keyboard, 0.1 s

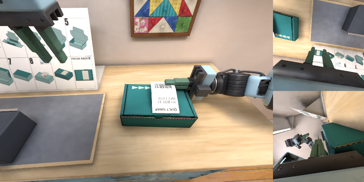R 106 237 265, -100 2 3, 2 100 -4, 0. L -189 119 225, 0 99 15, -100 -1 1, 26. Base. Head -3 46. Camera 1181, 0 72 70, 100 0 0

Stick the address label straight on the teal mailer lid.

R> f1 z2 L> d22 f3 s3
